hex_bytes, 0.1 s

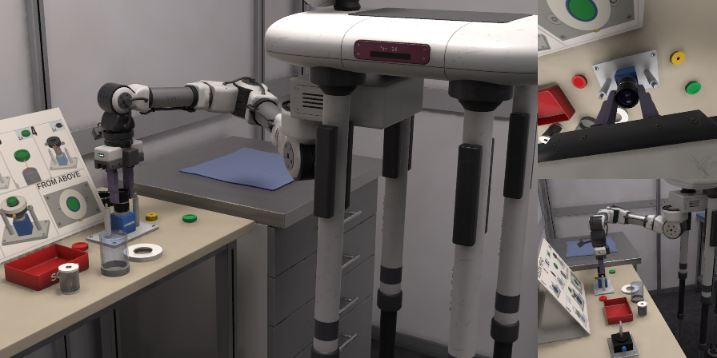R -335 547 1704, 0 100 -1, 55 1 84, 34. Base. Camera 644, 0 29 96, 100 0 0

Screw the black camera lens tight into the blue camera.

7FF7FC8007FA7FBAE4B90800800800
